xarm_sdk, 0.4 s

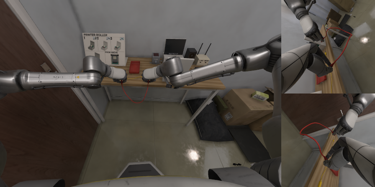R 632 -83 989, 53 -8 -85, 14 99 0, 0, tips 17 39 134, 18 61 136, 7 48 68, -11 46 60. L 636 98 990, 50 5 -87, -10 100 0, 0, tips 17 -39 134, 18 -60 136, 7 -49 68, -11 -47 60. Base. Head -3 48. Camera 135 -4 1423, 66 -3 -75, -5 -100 0
right.set_servo_cartesian([631.8, -82.5, 989.4, -179.9, 32.2, 171.9])
right.set_gripper_position(0)
right.move_thumb(16.7, 39.2, 133.9)
right.move_index(17.6, 60.5, 135.6)
right.move_middle(6.9, 48.4, 67.8)
right.move_ring(-11.0, 46.4, 60.2)
left.set_servo_cartesian([635.9, 97.9, 989.8, -179.8, 30.0, -174.4])
left.set_gripper_position(0)
left.move_thumb(16.7, -39.2, 134.0)
left.move_index(17.6, -60.1, 135.8)
left.move_middle(7.1, -49.3, 67.9)
left.move_ring(-10.8, -47.2, 60.4)
base.move(0.0, 0.0, 0.0)
head.move(-3.0, 48.0)

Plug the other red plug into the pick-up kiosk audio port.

right.set_servo_cartesian([631.9, -83.4, 1029.8, -179.9, 32.1, 171.8])
right.move_thumb(20.6, 55.0, 128.1)
right.move_index(20.3, 45.0, 129.7)
right.move_middle(6.8, 47.9, 68.0)
right.move_ring(-10.9, 45.8, 60.4)
left.set_servo_cartesian([635.1, 98.2, 1029.7, -179.8, 30.0, -174.4])
left.set_gripper_position(3)
left.move_thumb(16.6, -48.1, 131.4)
left.move_index(18.5, -51.9, 133.2)
left.move_middle(7.0, -48.8, 67.3)
left.move_ring(-10.8, -47.1, 60.4)
base.move(-0.2, 0.0, 0.0)
